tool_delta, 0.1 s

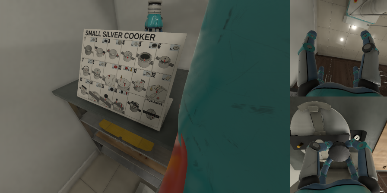R 41 102 564, 0 100 0, 33 0 -94, 47, tips 0 -29 123, 31 0 123, 0 32 123, -30 0 123. L -344 143 -231, 0 100 0, 87 0 50, 126, tips 0 73 123, 73 0 123, 0 -73 123, -73 0 123. Base. Head -60 38. Camera 292, 0 62 79, 100 0 0

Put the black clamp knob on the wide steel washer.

R501501500500500500485t500514495i483501494m502482494r516501494 L499500500500500500500 B522500499 E501500
